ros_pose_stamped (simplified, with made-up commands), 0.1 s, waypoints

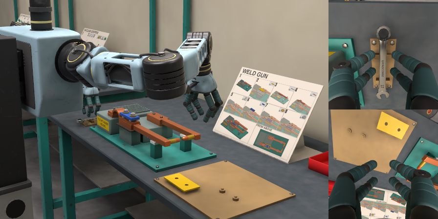R 400 -335 220, 17 5 -98, -26 97 0, 21, tips 19 -18 131, 19 19 131, -19 19 131, -19 -19 131. L 445 428 44, 0 0 -100, 10 99 0, 28, tips 19 22 131, 19 -22 131, -19 -22 131, -19 22 131. Base. Camera -524 -1290 611, 60 75 -27, 78 -63 1
right_pose: {position: {x: 0.4000, y: -0.3352, z: 0.2196}, orientation: {x: -0.131, y: 0.987, z: 0.013, w: 0.087}}
right_gripper: {position: 0.0210}
right_thumb: {thumb_x: 0.0186, thumb_y: -0.0183, thumb_z: 0.1308}
right_index: {index_x: 0.0186, index_y: 0.0189, index_z: 0.1311}
right_middle: {middle_x: -0.0186, middle_y: 0.0189, middle_z: 0.1311}
right_ring: {ring_x: -0.0186, ring_y: -0.0189, ring_z: 0.1311}
left_pose: {position: {x: 0.4453, y: 0.4283, z: 0.0443}, orientation: {x: -0.052, y: -0.999, z: 0.000, w: 0.001}}
left_gripper: {position: 0.0284}
left_thumb: {thumb_x: 0.0186, thumb_y: 0.0224, thumb_z: 0.1312}
left_index: {index_x: 0.0186, index_y: -0.0222, index_z: 0.1311}
left_middle: {middle_x: -0.0186, middle_y: -0.0222, middle_z: 0.1311}
left_ring: {ring_x: -0.0186, ring_y: 0.0218, ring_z: 0.1314}
base: {forward: 0.0000, left: 0.0000, turn_left: 0.000}

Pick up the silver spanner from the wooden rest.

right_pose: {position: {x: 0.4003, y: -0.3351, z: 0.2198}, orientation: {x: -0.131, y: 0.988, z: 0.013, w: 0.085}}
right_gripper: {position: 0.0212}
right_thumb: {thumb_x: 0.0186, thumb_y: -0.0185, thumb_z: 0.1309}
right_index: {index_x: 0.0186, index_y: 0.0191, index_z: 0.1308}
right_middle: {middle_x: -0.0186, middle_y: 0.0191, middle_z: 0.1308}
right_ring: {ring_x: -0.0186, ring_y: -0.0191, ring_z: 0.1308}
left_pose: {position: {x: 0.4492, y: 0.4251, z: 0.0293}, orientation: {x: -0.052, y: -0.999, z: 0.000, w: 0.001}}
left_gripper: {position: 0.0274}
left_thumb: {thumb_x: 0.0186, thumb_y: 0.0219, thumb_z: 0.1303}
left_index: {index_x: 0.0186, index_y: -0.0220, index_z: 0.1315}
left_middle: {middle_x: -0.0186, middle_y: -0.0220, middle_z: 0.1315}
left_ring: {ring_x: -0.0186, ring_y: 0.0221, ring_z: 0.1315}
base: {forward: 0.0005, left: 0.0000, turn_left: 0.000}
